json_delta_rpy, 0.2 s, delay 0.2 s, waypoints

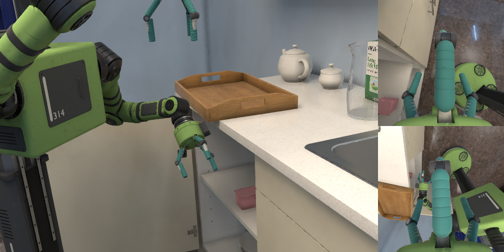R 408 66 678, 0 0 -100, 0 -100 0, 102. L 356 251 283, 58 -49 -64, -28 -87 41, 102. Camera 828 -730 775, -44 84 -31, 90 44 -8

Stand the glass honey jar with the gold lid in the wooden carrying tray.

{"right": {"position": {"x": 0.3, "y": 0.2, "z": -0.2}}, "left": {"position": {"x": 9.6, "y": 71.5, "z": -60.0}, "rotation": {"roll": 4.4, "pitch": -3.3, "yaw": 19.2}}}
